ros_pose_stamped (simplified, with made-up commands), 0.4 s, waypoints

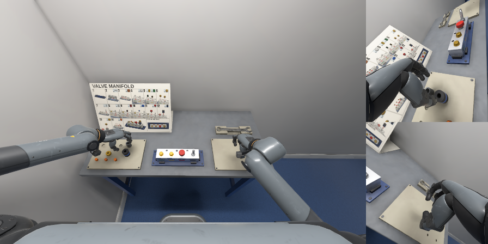R 433 -270 147, -1 0 -100, 100 1 -1, 16, tips 17 24 107, 26 69 109, 6 44 75, -13 40 66. L 482 322 109, 1 0 -100, -73 68 -1, 54, tips 17 -11 123, 27 -82 125, 6 -82 125, -13 -40 66. Base. Head 0 52. Camera 125 0 752, 62 0 -78, 0 -100 0
right_pose: {position: {x: 0.4328, y: -0.2698, z: 0.1475}, orientation: {x: -0.704, y: -0.710, z: 0.003, w: 0.004}}
right_gripper: {position: 0.0156}
right_thumb: {thumb_x: 0.0171, thumb_y: 0.0240, thumb_z: 0.1075}
right_index: {index_x: 0.0259, index_y: 0.0685, index_z: 0.1091}
right_middle: {middle_x: 0.0056, middle_y: 0.0436, middle_z: 0.0747}
right_ring: {ring_x: -0.0131, ring_y: 0.0402, ring_z: 0.0662}
left_pose: {position: {x: 0.4817, y: 0.3217, z: 0.1093}, orientation: {x: -0.399, y: 0.917, z: -0.004, w: 0.002}}
left_gripper: {position: 0.0540}
left_thumb: {thumb_x: 0.0173, thumb_y: -0.0112, thumb_z: 0.1232}
left_index: {index_x: 0.0267, index_y: -0.0816, index_z: 0.1247}
left_middle: {middle_x: 0.0056, middle_y: -0.0818, middle_z: 0.1248}
left_ring: {ring_x: -0.0131, ring_y: -0.0401, ring_z: 0.0664}
base: {forward: 0.0000, left: 0.0000, turn_left: 0.000}
head: {pan: 0.000, tilt: 0.900}

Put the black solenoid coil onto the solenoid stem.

right_pose: {position: {x: 0.4332, y: -0.2697, z: 0.1473}, orientation: {x: -0.704, y: -0.710, z: 0.004, w: 0.005}}
right_gripper: {position: 0.0161}
right_thumb: {thumb_x: 0.0171, thumb_y: 0.0239, thumb_z: 0.1075}
right_index: {index_x: 0.0261, index_y: 0.0686, index_z: 0.1091}
right_middle: {middle_x: 0.0056, middle_y: 0.0436, middle_z: 0.0739}
right_ring: {ring_x: -0.0133, ring_y: 0.0402, ring_z: 0.0663}
left_pose: {position: {x: 0.4758, y: 0.3338, z: 0.0287}, orientation: {x: -0.400, y: 0.916, z: -0.003, w: 0.001}}
left_thumb: {thumb_x: 0.0172, thumb_y: -0.0114, thumb_z: 0.1233}
left_index: {index_x: 0.0269, index_y: -0.0822, index_z: 0.1247}
left_middle: {middle_x: 0.0056, middle_y: -0.0825, middle_z: 0.1248}
left_ring: {ring_x: -0.0133, ring_y: -0.0400, ring_z: 0.0657}
head: {pan: 0.002, tilt: 0.900}
